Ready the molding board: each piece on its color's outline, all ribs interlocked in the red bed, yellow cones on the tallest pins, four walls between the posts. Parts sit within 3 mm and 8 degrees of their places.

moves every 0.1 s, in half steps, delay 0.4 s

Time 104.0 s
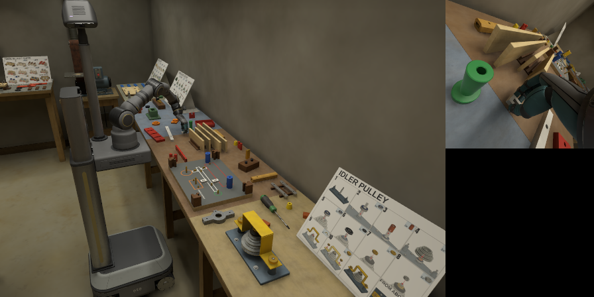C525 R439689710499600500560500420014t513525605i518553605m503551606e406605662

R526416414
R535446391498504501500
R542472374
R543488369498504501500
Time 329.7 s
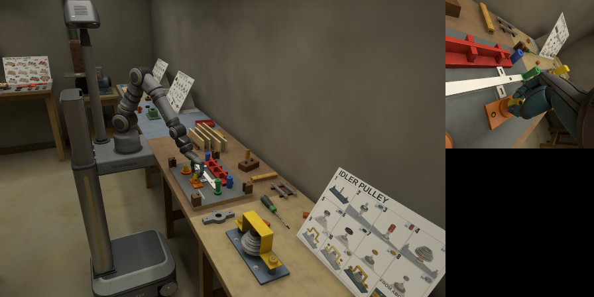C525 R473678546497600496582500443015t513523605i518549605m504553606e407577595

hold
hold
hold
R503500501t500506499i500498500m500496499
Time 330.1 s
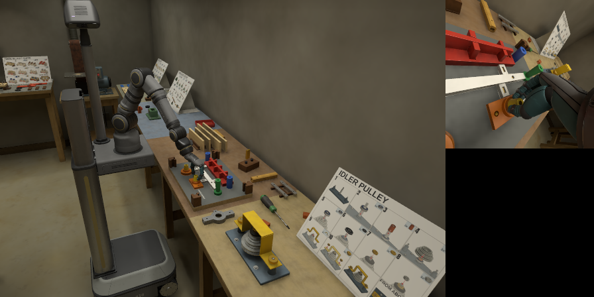C525 R473680546497600496582500443015t513523605i518549605m504553606e409577594

Rt500502500i500499500m500499500
Rt500499500i500501500m500501500
Rt500499500
Rt500498500i500503500m500502500
Rt500498500i500503500m500503500
Rt500495500i500508500m500506500
R500500500t500491499i500513500m500511499
Rt500493499i500512500m500509499
hold
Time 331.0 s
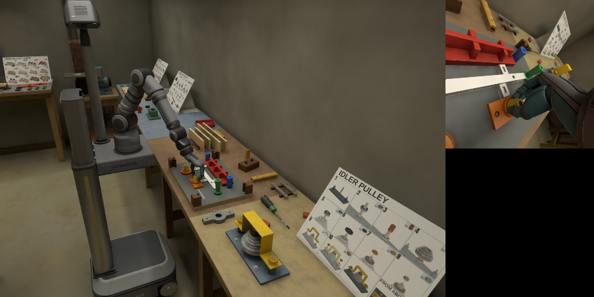C525 R473681546497600496582500443018t513521605i518550605m504554606e409577594

Rt500499500
hold
hold
R500490500
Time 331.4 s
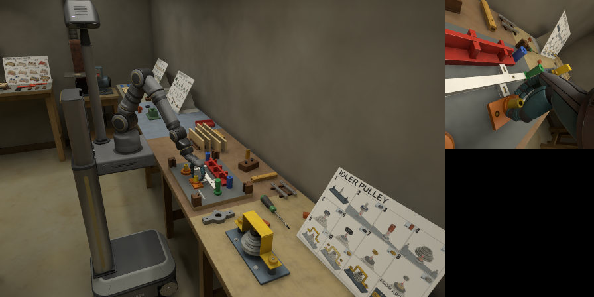C525 R473681546497600496582500443035t513514604i518561605m504563605e409578594

R500476500
R501458502
R501444502
R501440502
R500444500
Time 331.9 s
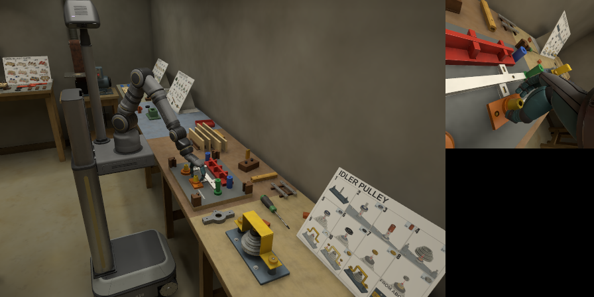C525 R473680546497600496582500443039t512513604i518564605m504565605e409577594

R500460500
hold
hold
hold
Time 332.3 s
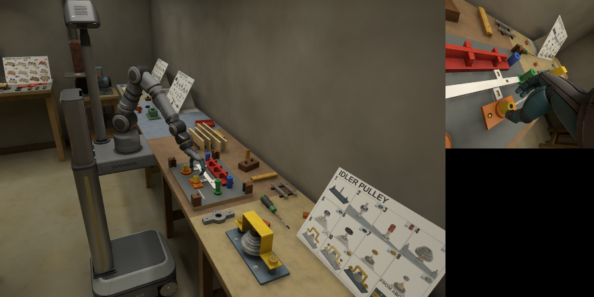C525 R473673546497600496582500443039t512513604i518564605m504565605e405575597

hold
R502486513501496502500t500501500m499499500
R502472528501488502500i500499500
R502464557500480500500t500505500i499498500
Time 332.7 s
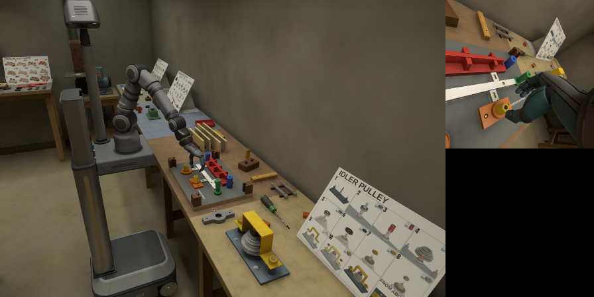C525 R473668546497600496582500443039t512513604i518564605m504565605e403574598

R499464583500474500500t500502500i500499500m500498500
R497474609500470500500t500504500i500498500m500499500
R494484625503468501500t501500500i500499500m500498500
R491494635503466501500t500499500
R488498639503464501500t500499500i500499500m500498500
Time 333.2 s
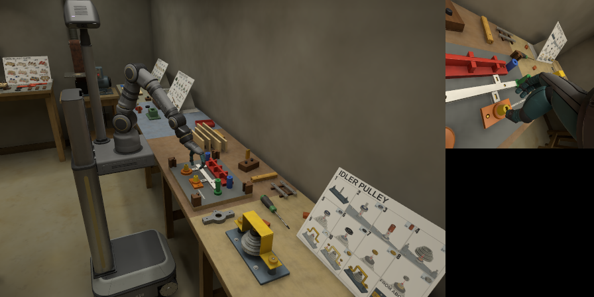C525 R473665549497600496584500446037t513515604i518564605m503565605e400573599

R488498639503464501500t500504500i500498500m500499500
R489498640503464501500t500502500i500499500m500499500
R489498640503464501500t500504500i500498500
R489500640503462501500t499500500i500499500m500498500
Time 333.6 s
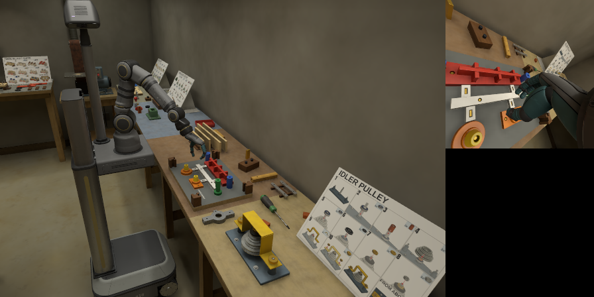C525 R473662564498600495591500459033t513517604i518562605m503563605e390570602

R489498640503462501500t500503499i500498500m500499500
R489498640503464501500t499500500i500499500m500499500
R489498640503464501500t500503500i500499500
R488498642503464501500t500505500i500498500m500499500
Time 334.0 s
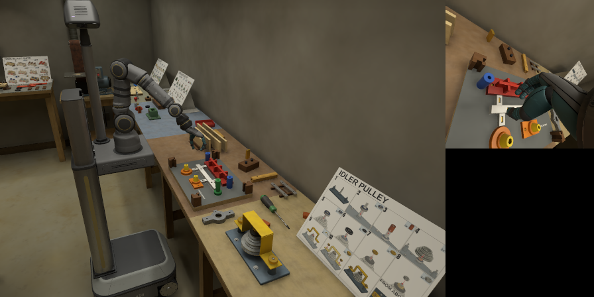C525 R471662588499600496598500480030t513519605i518561605m503562605e383569602

R489498640503464501500t501500500i500500501m500500501
R489498640503464501500t501504499i500497500m500498500
R489498640503462501500t500498500i500499500
R489498640503462501500m500497500
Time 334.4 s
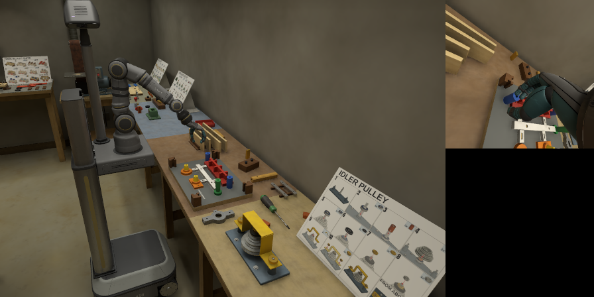C525 R469661607499600497600501497027t513520604i518559605m503560605e381569603

R491498639503464501500
R491500635503466501500t500500501
R490508623503468501500t500503500i500498500
R490520606503470501500t500501500i500499500
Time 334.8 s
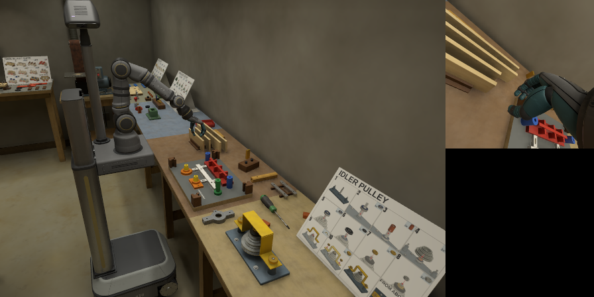C525 R468661631500600497598501519022t513523604i518557605m503559605e382569605

R492532583
R491540562502488499500
R492542542
R494538526
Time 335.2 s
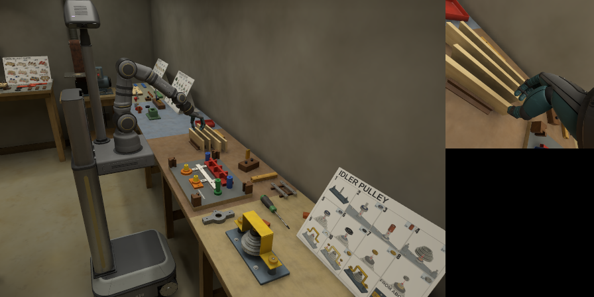C525 R466661652500600498593501537022t513522605i518557605m503557605e387570610

R497526514
hold
hold
hold
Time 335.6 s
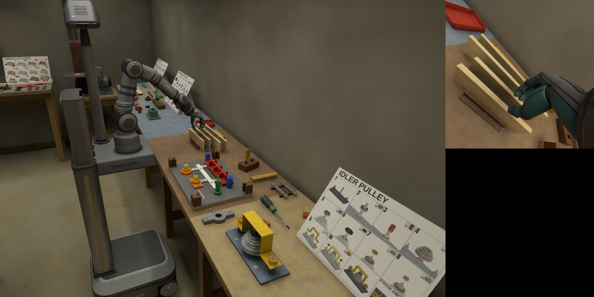C525 R465666664500600499589500545022t513522604i518556605m503557605e392571615

hold
hold
hold
hold
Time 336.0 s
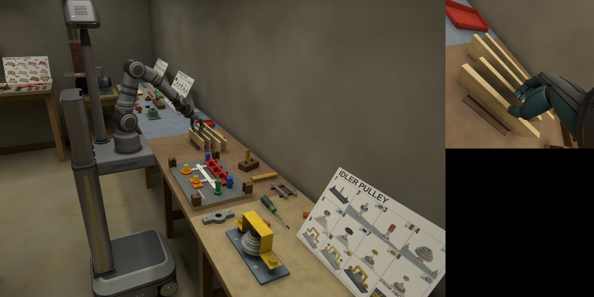C525 R464670666500600499589500545022t513522604i518556605m503557605e393572618

R503500498
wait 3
R497508502
R492516503502500499500
R491522504
R492524503
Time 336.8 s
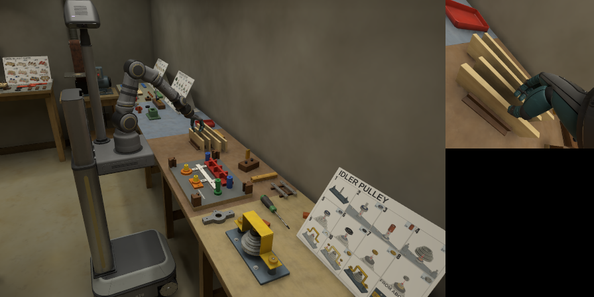C525 R464670666500600499589500545022t513522604i518556605m503557605e394572618

R495526503
R498526501
R500526500
R502522499
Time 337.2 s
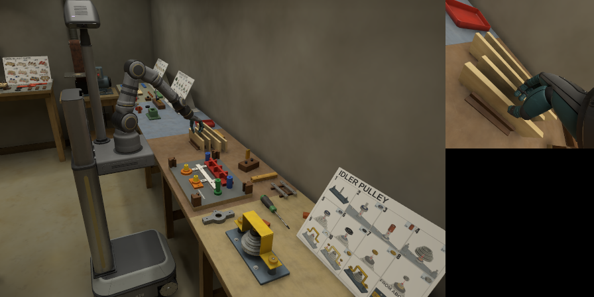C525 R463672666501600500589499545022t513522604i518556605m503557605e393572620

hold
R502508499
hold
Rt500502500i500497500m500497500
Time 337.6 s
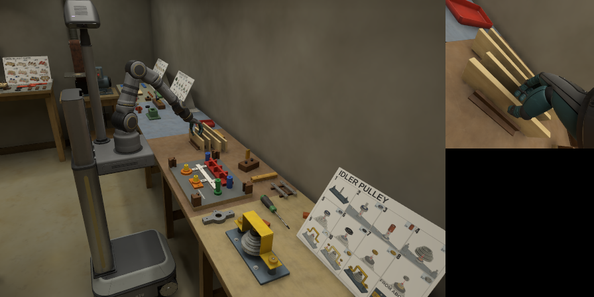C525 R463676667501600500589499545022t513522604i518556605m503557605e393574624

Rt500504500i500495500m500495500
Rt500504500m500495500
Rt500504500i500495500m500495500
Rt500504500i500495500m500495500
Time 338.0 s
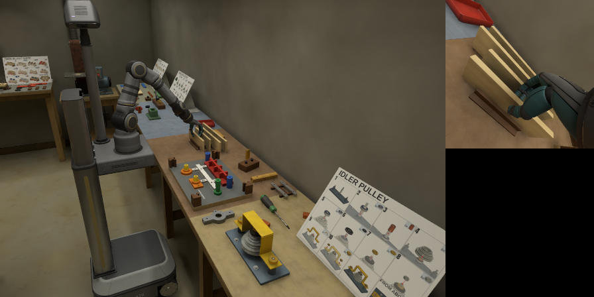C525 R463678667501600500589499545022t513522604i518556605m503557605e394574626

Rt500504500i500495500m500495500
Rt499500500i500498500m500494500
Rt500503499i500498499m500499499
Rt500509497i500495498m500498498
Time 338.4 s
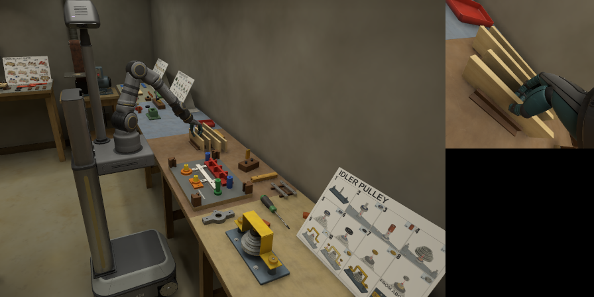C525 R463678667501600500589499545012t513527604i518551605m503551605e394574626

Rt501515495i499492497m501498498
Rt501515495m501496498
Ri499491497
Rm500495498
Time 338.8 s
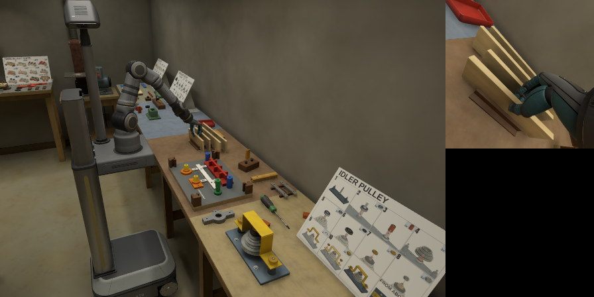C525 R463678667501600500589499545010t513526605i518548606m503548606e394574626

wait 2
R502488499
R502476499
R502460499
R501448497
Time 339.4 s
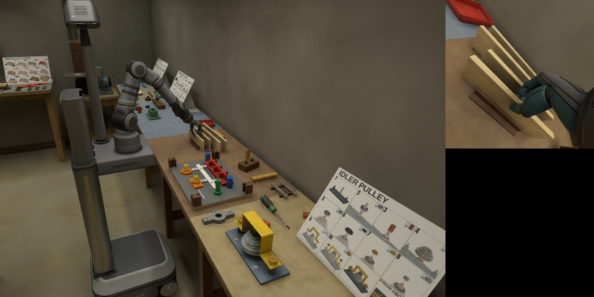C525 R463678667501600500589499545007t513528604i517548605m504549605e394574626

R501440497
R499434498
R501426497
R498420494
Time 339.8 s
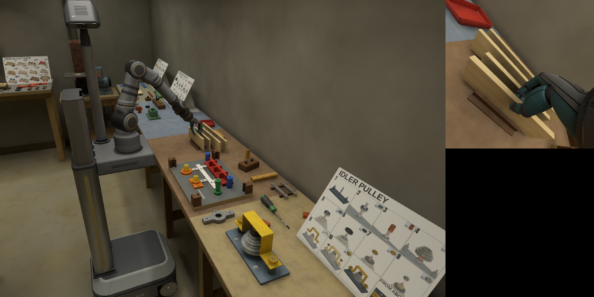C525 R463675667501600500589499545007t513528604i517548605m503549605e393573623

R500416483501504502500
R498416472501508502500
R500432461501520502500
R502452453500532500500
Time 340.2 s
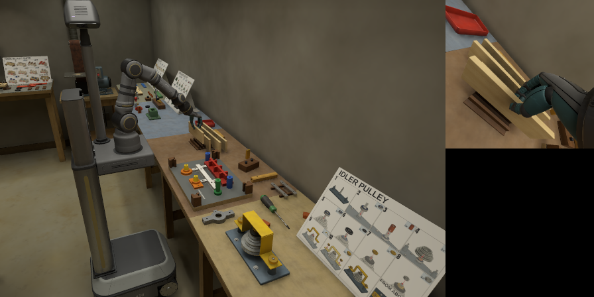C525 R463664666501600500589499545007t513528604i517548605m503549605e391571616

R504474446498542501500
R505486441498546501500
R505492436500548500500
R505496433500548500500
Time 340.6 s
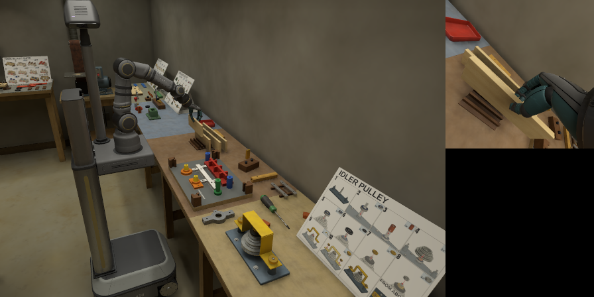C525 R462652662501600500592499540007t513528604i517548605m503549605e384569609

R506496431500548500500
R507498432500548500500
R505498433500548500500
R506498435500548500500
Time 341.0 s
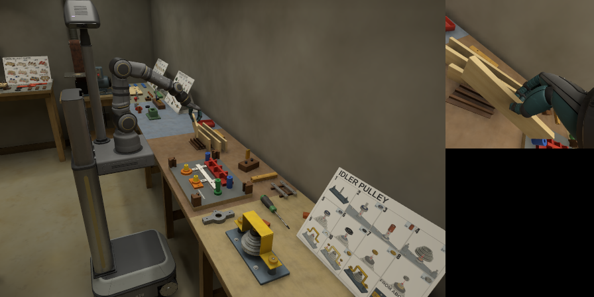C525 R463650653500600500599500517007t513528604i517548605m503549605e380569606

R505498433498548501500
R504498434498548501500
R504498434498548501500
R504498434498546501500
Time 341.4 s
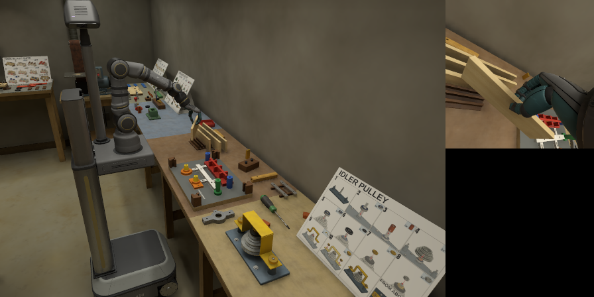C525 R463649643500600500600500491007t513528604i517548605m503549605e378569605

R505498433500548500500
R505498433500548500500
R505500433500548500500
R505500433498548501500
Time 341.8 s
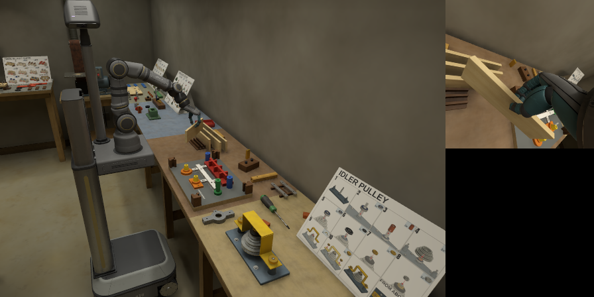C525 R464649634500600500595500469007t513528604i517548605m503549605e377569604

R505500433498546501500
R507498432498546501500t502513496
R505498433500546500500
R504498434500546500500
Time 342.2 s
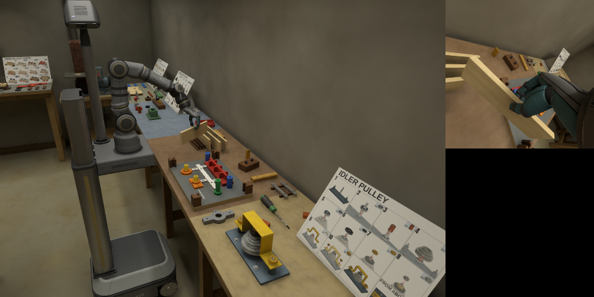C525 R464649623500600500582500443007t513528604i517548605m503549605e378569605

R504500442499544498500
R504504449498540501500
R505508461498534501500
R504510471500526500500
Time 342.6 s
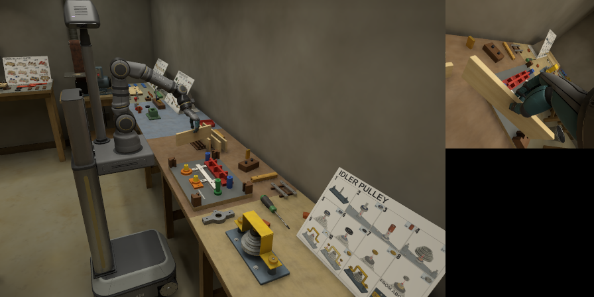C525 R465649614499600500568500427007t513528604i517548605m503549605e380569605

R501514477500518500500
R501518480500512500500
R503524483
R503530486
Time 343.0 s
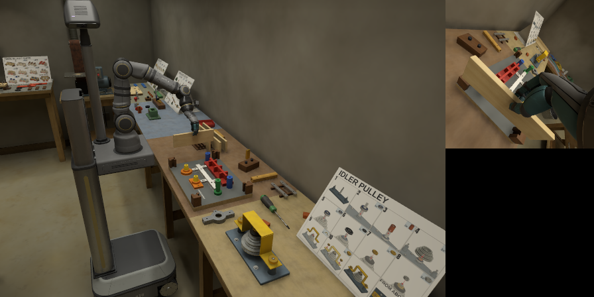C525 R466650605499600500548500412007t513528604i517548606m503548605e383569606

R502534489
R500534493
R501532494
R502528496
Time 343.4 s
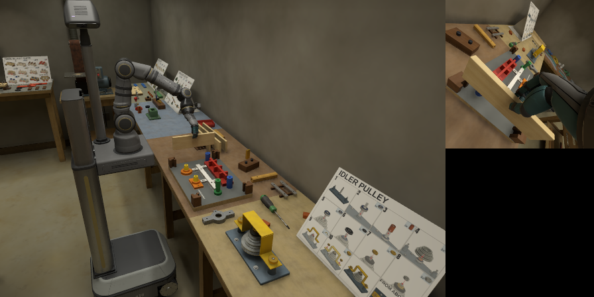C525 R466652602500600500542500409007t513528604i517548606m503548605e386569607

R501518497
R501510497
hold
hold
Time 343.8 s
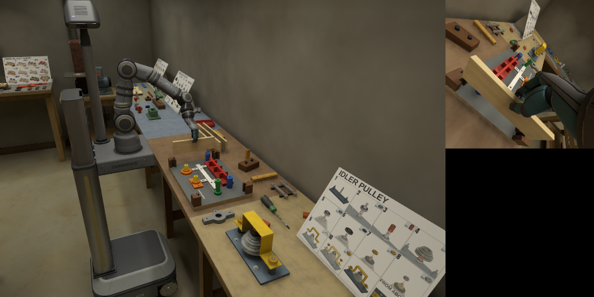C525 R466658601499600500542500409007t513528604i517548606m503548605e388570607

hold
R501502502499498498500
hold
R501504502498498497500
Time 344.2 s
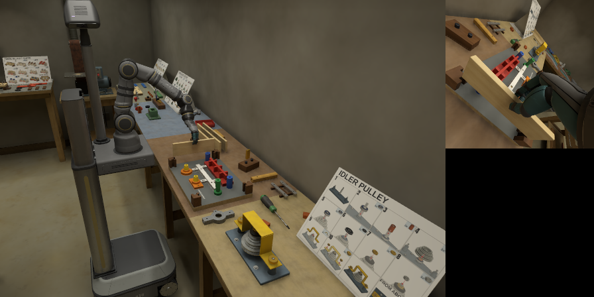C525 R466660600499600500542500409007t513528604i517548606m503548605e389570608

R501506502498498497500
R502508499498496497500
R500508500499496496500
hold
hold
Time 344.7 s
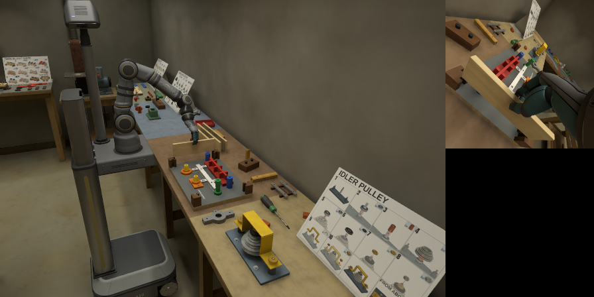C525 R466660600500600499543499409007t513528604i517548606m503548605e389570608

hold
hold
R502502499498502501500
R503504498
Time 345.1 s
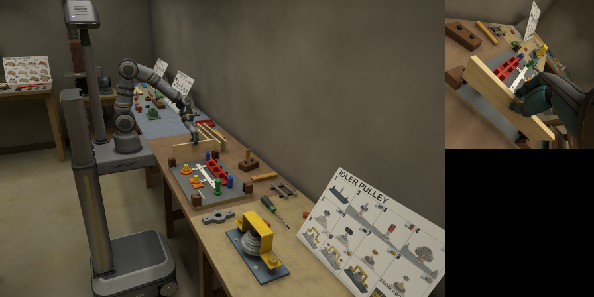C525 R466662600502600499544498410007t513528604i517548606m503548605e389570608

R502508499
R503510501
R500512500
R500514500
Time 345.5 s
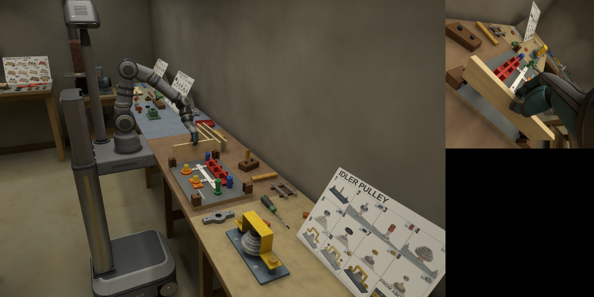C525 R466662600503600498544497410007t513528604i517548606m503548605e389570608

hold
hold
hold
hold
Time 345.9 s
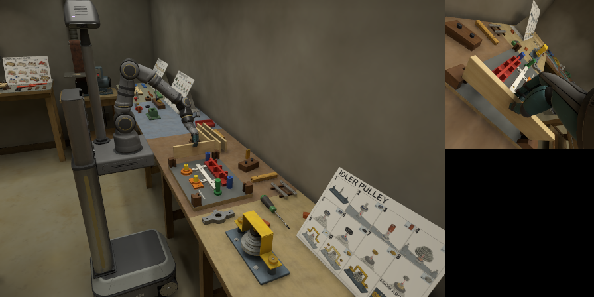C525 R466664600502600498544497410007t513528604i517548606m503548605e391570608

R502508499
R502516499
R502524499
R502528499
R502530499
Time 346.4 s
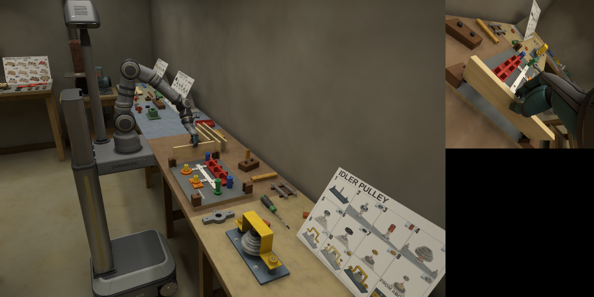C525 R466665600502600498544497410007t513528604i517548606m503548605e392570609

R503528501
R503524501
R502518499
R500514500
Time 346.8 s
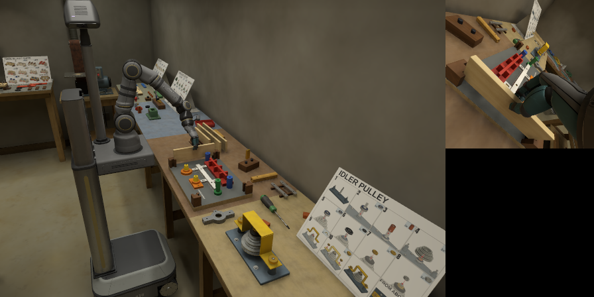C525 R466668600502600498544497410007t513528604i517548606m503548605e394571609

R500512500
hold
hold
R502500499
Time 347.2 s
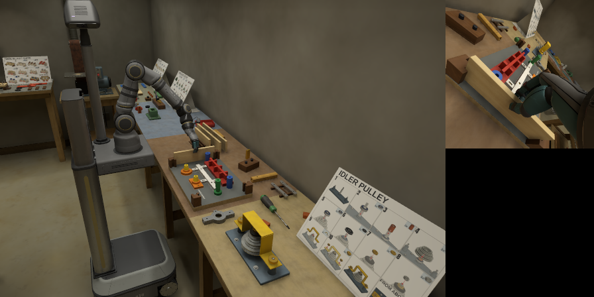C525 R466672600502600498544497410007t513528604i517548606m503548605e397572610

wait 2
R502500499t500506498i500495498m500498499
Rt501500500i500499500m500499500
Rt500499500i500501500m500501500
Rt500499500i500502500m500502500
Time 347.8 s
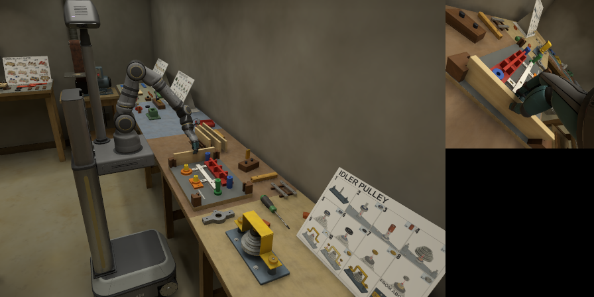C525 R466674600502600498544497410007t513528604i517548606m503548605e398572611

Rt500498500i500503500m500503500
Rt500498500i500503500m500503500
Rt500495500i500507500m500506500
Rt500497500
Ri500504500
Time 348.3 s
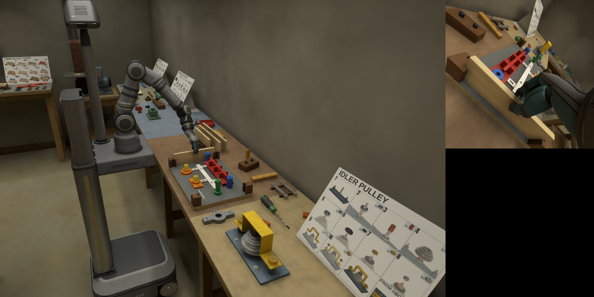C525 R466674600502600498544497410011t513526605i518550606m503550605e398572611

hold
R500494500
R500486500
R500474500
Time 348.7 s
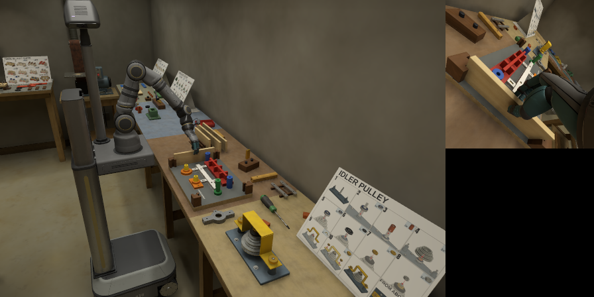C525 R466674600502600498544497410021t513523605i518556606m503555605e398572611

R500462500
R502454499
R502452499
R503462501
R501476502
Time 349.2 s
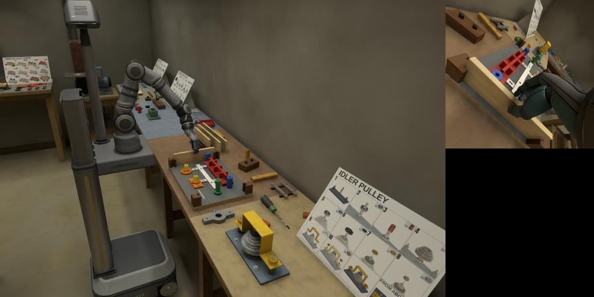C525 R466672600502600498544497410021t513523604i518557606m503556605e396572610

hold
hold
hold
hold
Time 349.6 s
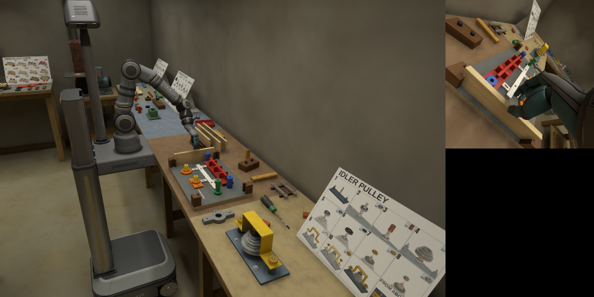C525 R466666600503600498544497410021t513523604i518557606m503556605e392570609

R501498509500492500500
R503496522500484500500
R503494539501474502500
R503492554501468502500
R504490565501460502500
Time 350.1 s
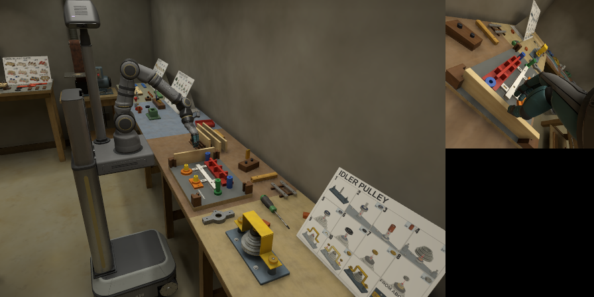C525 R466664600502600498544497410021t513523604i518557606m503556605e391570609

R504488573499456503500
R503488578499452503500
R504488580499452503500
R502488581501452502500
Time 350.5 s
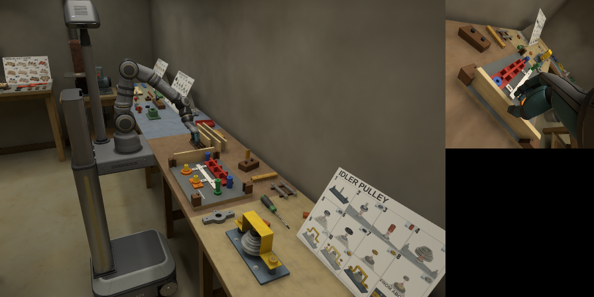C525 R466663605502600499553498415021t513523604i518557606m503556605e389570608

R504488580501452502500
R504486580501452502500
R504486580501450502500
R504490580501450502500
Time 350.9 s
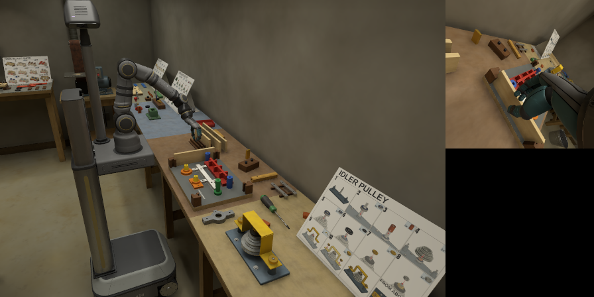C525 R466661615501600498570498428021t513523604i518557606m503556605e387569609

R504494580501450502500
R507502580501452502500
R507506580501452502500
R508512582500452500500
